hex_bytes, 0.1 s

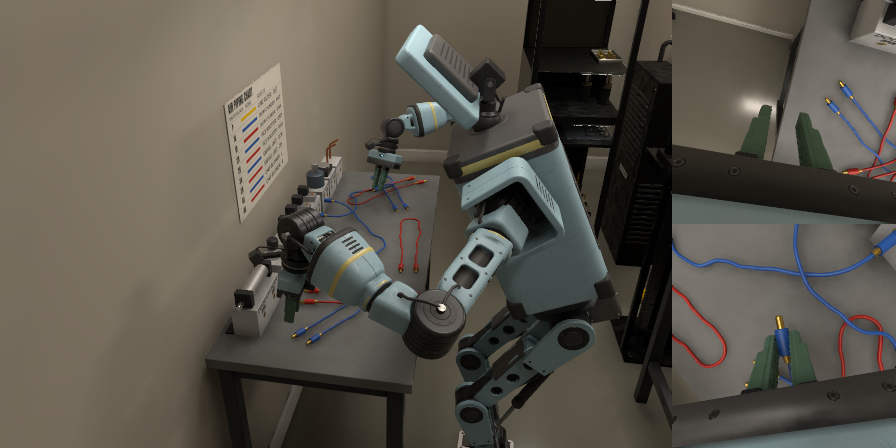R 113 819 1753, -26 91 -33, -77 1 63, 13. L -123 729 948, -16 99 4, 21 0 98, 28. Base. Camera 916, -2 48 88, 100 4 0

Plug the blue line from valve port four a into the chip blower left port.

7889057BB79F7FB8D6FFF800800800800800800BE1800800800
